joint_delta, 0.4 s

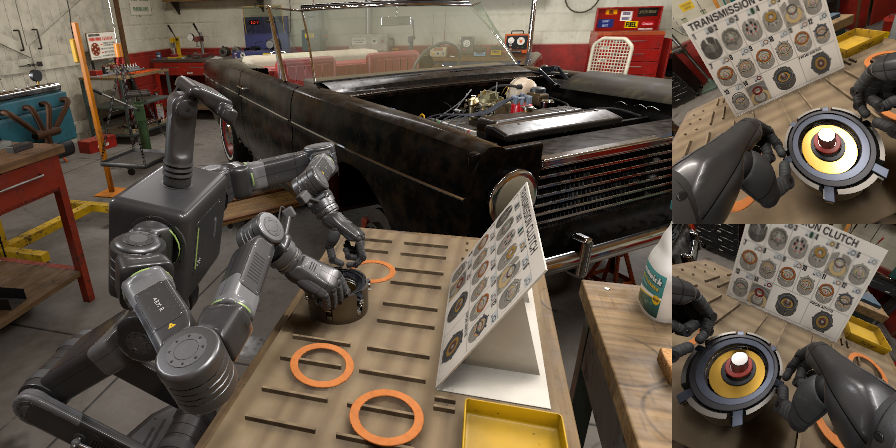R joints 91 53 -65 142 -122 93 -81, 427 -128 74, 6 31 -95, 98 -18 1, 0, tips 18 36 106, 18 59 108, 6 43 74, -10 40 66, -21 39 60. L joints 107 38 -85 128 62 -74 91, 451 17 75, -5 -30 -95, -99 16 0, 0, tips 17 -36 106, 19 -57 107, 6 -44 74, -10 -40 66, -21 -39 59. Torso joints 145. Base. Camera 556 -1014 642, -11 91 -40, 99 11 -3

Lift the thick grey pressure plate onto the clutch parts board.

R498503500499498497497510t500493501i499505500m500500500r500500500l500500500 L496502498500495502498514t500511501i499492501m500500500r500500501l500500500 B500500500
